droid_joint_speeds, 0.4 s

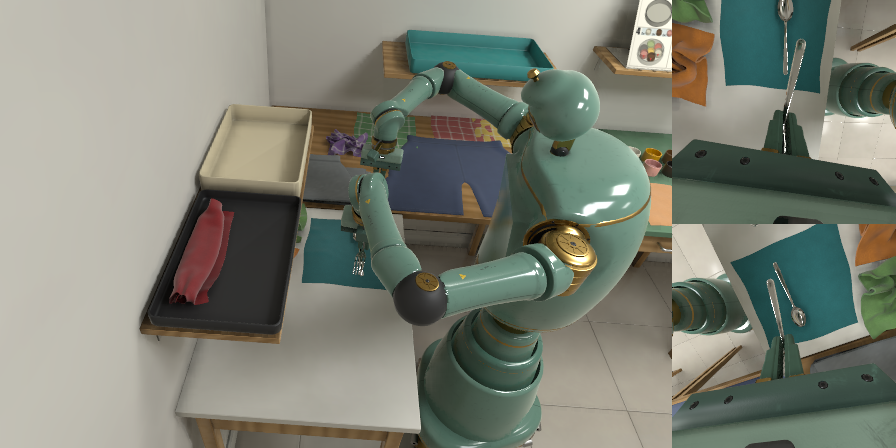R joints 109 39 -99 108 -105 91 -51, 463 -125 211, -1 18 -98, 100 1 -1, 5. L joints 103 39 -92 108 127 -93 6, 462 110 212, -1 -23 -97, -100 0 1, 6. Torso joints 312. Base. Camera 401 932 1028, 12 -73 -68, -98 -21 5

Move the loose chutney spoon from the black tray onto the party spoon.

[0.08, 0.06, 0.08, 0.14, -0.04, 0.07, 0.07, 0.95, 0.11, 0.05, 0.04, 0.14, 0.02, -0.03, 0.11, 0.95, -0.098, 0.000, 0.000, 0.000]
